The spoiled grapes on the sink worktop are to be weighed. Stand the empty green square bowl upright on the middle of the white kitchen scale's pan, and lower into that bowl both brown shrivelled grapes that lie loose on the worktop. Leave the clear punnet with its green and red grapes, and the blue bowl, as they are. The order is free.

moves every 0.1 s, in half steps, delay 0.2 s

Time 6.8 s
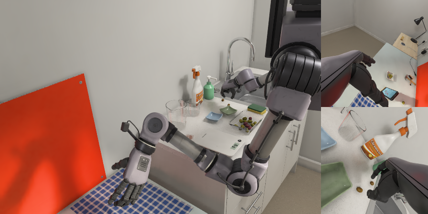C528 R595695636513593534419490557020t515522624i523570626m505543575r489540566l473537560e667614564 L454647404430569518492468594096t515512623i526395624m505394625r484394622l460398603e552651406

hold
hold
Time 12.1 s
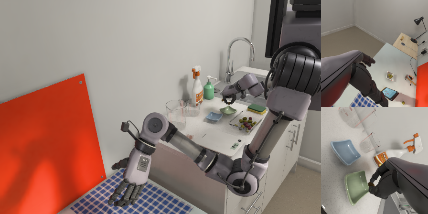C528 R591696616510593536411492545003t514533624i521555626m505545564r488543556l472540551e673613560 L454647404430569518492468594096t515512623i526395624m505394625r484394622l460398603e552651406

Rl500499502
Rt502506499m500499502r500499502
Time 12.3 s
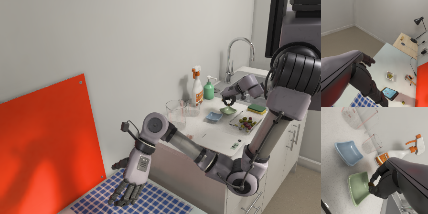C528 R591697615509593535410492543003t514532624i521556626m505545563r488543556l472540551e673615558 L454647404430569518492468594096t515512623i526395624m505394625r484394622l460398603e552651406

Rm500500502
hold
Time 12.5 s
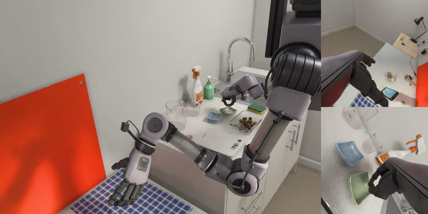C528 R591698615509593535410492543003t515532624i521556626m505544565r488542558l473539553e673615558 L454647404430569518492468594096t515512623i526395624m505394625r484394622l460398603e552651406

hold
R500512503
